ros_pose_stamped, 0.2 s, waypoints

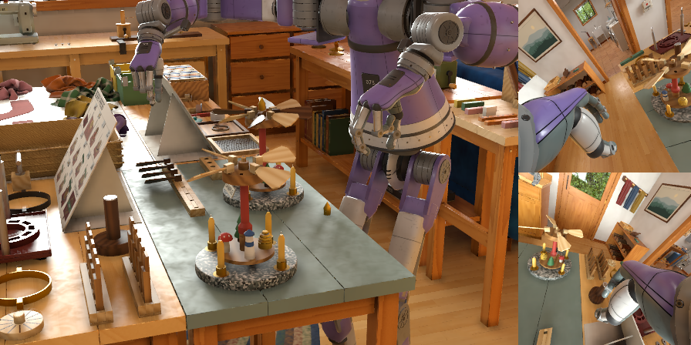R 468 -339 308, -3 11 -99, 89 46 2, 12, tips 15 28 124, 15 66 125, 6 43 74, -10 40 66. L 517 324 327, 1 -2 -100, -94 34 -2, 44, tips 15 -17 124, 23 -76 125, 7 -76 125, -10 -40 66. Base. Camera 1581 1000 701, -70 -63 -32, -67 75 -2
right_pose: {position: {x: 0.4683, y: -0.3391, z: 0.3084}, orientation: {x: -0.519, y: -0.853, z: -0.038, w: 0.039}}
right_gripper: {position: 0.0120}
right_thumb: {thumb_x: 0.0146, thumb_y: 0.0277, thumb_z: 0.1245}
right_index: {index_x: 0.0154, index_y: 0.0662, index_z: 0.1254}
right_middle: {middle_x: 0.0059, middle_y: 0.0431, middle_z: 0.0736}
right_ring: {ring_x: -0.0099, ring_y: 0.0403, ring_z: 0.0658}
left_pose: {position: {x: 0.5172, y: 0.3235, z: 0.3271}, orientation: {x: -0.574, y: 0.818, z: -0.011, w: 0.002}}
left_gripper: {position: 0.0440}
left_thumb: {thumb_x: 0.0151, thumb_y: -0.0173, thumb_z: 0.1240}
left_index: {index_x: 0.0235, index_y: -0.0762, index_z: 0.1249}
left_middle: {middle_x: 0.0065, middle_y: -0.0764, middle_z: 0.1249}
left_ring: {ring_x: -0.0099, ring_y: -0.0402, ring_z: 0.0655}
base: {forward: 0.0000, left: 0.0000, turn_left: 0.000}

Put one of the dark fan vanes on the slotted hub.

right_pose: {position: {x: 0.4329, y: -0.3838, z: 0.2775}, orientation: {x: -0.446, y: -0.892, z: -0.037, w: 0.056}}
right_gripper: {position: 0.0108}
right_thumb: {thumb_x: 0.0148, thumb_y: 0.0277, thumb_z: 0.1245}
right_index: {index_x: 0.0151, index_y: 0.0651, index_z: 0.1250}
right_middle: {middle_x: 0.0057, middle_y: 0.0432, middle_z: 0.0739}
right_ring: {ring_x: -0.0099, ring_y: 0.0403, ring_z: 0.0659}
left_pose: {position: {x: 0.5171, y: 0.3237, z: 0.3274}, orientation: {x: -0.573, y: 0.819, z: -0.009, w: 0.003}}
left_thumb: {thumb_x: 0.0149, thumb_y: -0.0174, thumb_z: 0.1240}
left_ring: {ring_x: -0.0099, ring_y: -0.0403, ring_z: 0.0653}
base: {forward: -0.0004, left: -0.0001, turn_left: 0.000}
